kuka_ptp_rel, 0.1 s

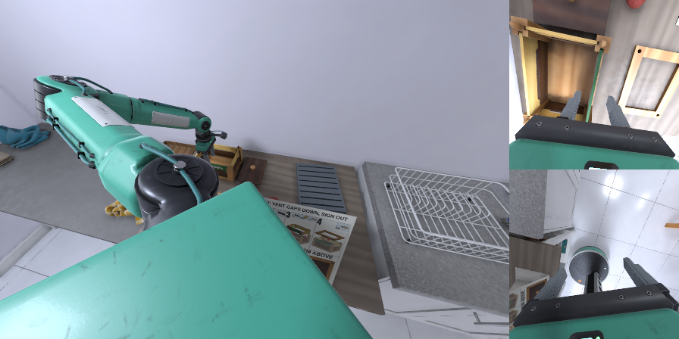R joints 76 73 -78 129 86 -91 76, 430 -330 293, 0 0 -100, -34 -94 0, 110. L joints 74 114 -107 103 90 -57 -59, 231 710 152, 1 0 -100, -72 -69 -1, 50. Torso joints 823. Base. Head 58 48. Camera 95 68 752, 35 57 -75, 85 -53 0

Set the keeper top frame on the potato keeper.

L: PTP_REL {A1 -1.03, A2 2.08, A3 -0.42, A4 3.36, A5 -1.66, A6 1.15, A7 1.91}
